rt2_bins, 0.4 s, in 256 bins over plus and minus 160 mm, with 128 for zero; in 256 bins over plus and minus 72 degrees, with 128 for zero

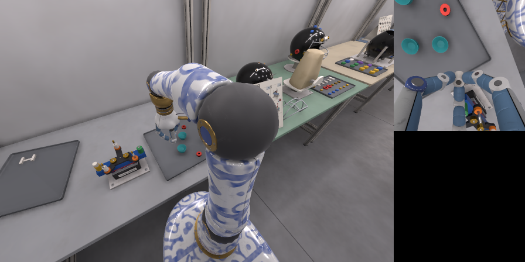R 413 5 183, 0 -1 -100, -47 88 0, 13, tips 0 -16 146, 12 7 145, -12 7 145. Base. Head -30 47. Camera 9 111 657, 59 -34 -73, -50 -87 0

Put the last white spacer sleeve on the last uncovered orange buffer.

0 135 157 134 128 128 156 255 128 128 128 128 128 128 128 128 128 128 128 128 128 128
